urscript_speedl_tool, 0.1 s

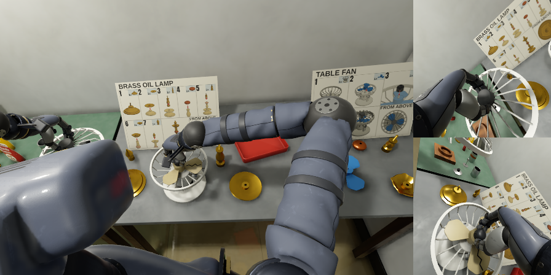R -156 657 460, 0 100 0, -77 0 63, 20, tips 14 29 124, 23 63 125, 7 64 126, -10 43 56, -22 42 51. L -493 533 464, 1 100 0, -8 0 -100, 32, tips 15 -21 124, 24 -69 126, 6 -68 125, -10 -43 56, -22 -42 51. Camera 820, -6 76 65, 100 8 0

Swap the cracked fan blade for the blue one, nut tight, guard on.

speedl(in_tool([-0.003, -0.001, -0.003, -0.01, -0.01, -0.05]), a=5) # right
rq_move(207) # right
set_thumb([0.000, -0.045, 0.010]) # right
set_index([0.001, 0.024, 0.005]) # right
set_middle([0.001, 0.030, 0.010]) # right
set_ring([0.000, 0.000, 0.000]) # right
set_little([0.000, 0.000, 0.000]) # right
speedl(in_tool([0.000, 0.000, 0.000, 0.00, 0.00, 0.00]), a=5) # left
rq_move(209) # left
set_thumb([0.000, 0.000, 0.000]) # left
set_index([0.000, 0.000, 0.000]) # left
set_middle([0.000, 0.000, 0.000]) # left
set_ring([0.000, 0.000, 0.000]) # left
set_little([0.000, 0.000, 0.000]) # left
